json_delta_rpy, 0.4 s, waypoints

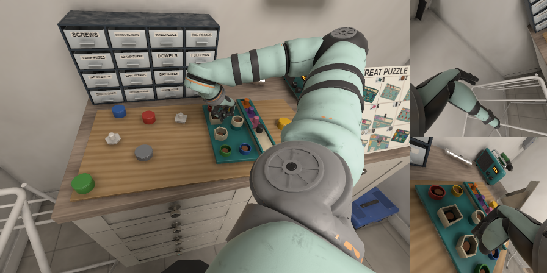R 325 -496 85, 0 0 -100, -40 -92 0, 0, tips 17 37 67, 14 40 105, 5 37 63. L 480 202 369, 0 0 -100, -100 0 0, 81, tips 13 10 103, 18 -89 104, 3 -90 105. Base. Head -52 42. Camera 94 -66 490, 39 -58 -71, -78 -62 8

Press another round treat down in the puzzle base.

{"right": {"position": {"x": 40.2, "y": -88.2, "z": -10.6}, "rotation": {"roll": -0.1, "pitch": -0.1, "yaw": 0.1}, "thumb": {"thumb_x": 0.0, "thumb_y": 0.1, "thumb_z": 0.1}, "index": {"index_x": 0.1, "index_y": 0.6, "index_z": -0.4}, "middle": {"middle_x": 0.0, "middle_y": -0.6, "middle_z": -0.1}}, "left": {"position": {"x": 0.7, "y": -0.6, "z": -0.3}, "rotation": {"roll": -0.1, "pitch": 0.0, "yaw": 0.0}}, "head": {"pan": 0.1, "tilt": 0.0}}
